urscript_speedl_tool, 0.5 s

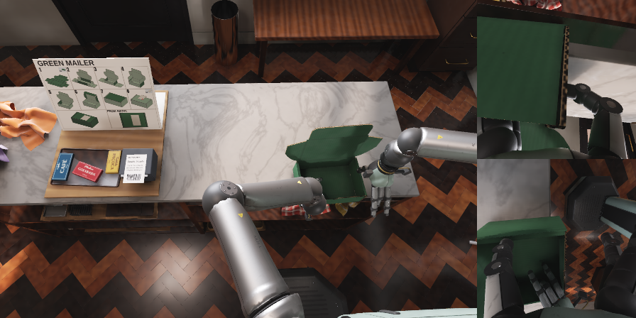R 472 987 317, -1 99 -15, 13 -15 -98, 126, tips 0 -76 145, 23 103 129, 0 74 147, -23 103 129. L 241 1067 348, 2 87 50, -100 5 -6, 4, tips 0 12 128, 23 -82 144, 0 -9 130, -23 -87 141. Base. Camera 1940, 1 92 40, 100 -1 0

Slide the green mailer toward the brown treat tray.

speedl(in_tool([0.003, -0.001, 0.031, 0.00, 0.00, 0.00]), a=5) # right
rq_move(0) # right
set_thumb([0.000, 0.000, 0.000]) # right
set_index([0.000, 0.000, 0.000]) # right
set_middle([0.000, 0.000, 0.000]) # right
set_ring([0.000, 0.000, 0.000]) # right
speedl(in_tool([0.000, 0.000, -0.001, 0.00, 0.00, 0.00]), a=5) # left
rq_move(255) # left
set_thumb([0.000, 0.000, 0.000]) # left
set_index([0.000, 0.000, 0.000]) # left
set_middle([0.000, 0.000, 0.000]) # left
set_ring([0.000, 0.000, 0.000]) # left
set_base([0.000, 0.000, 0.000])
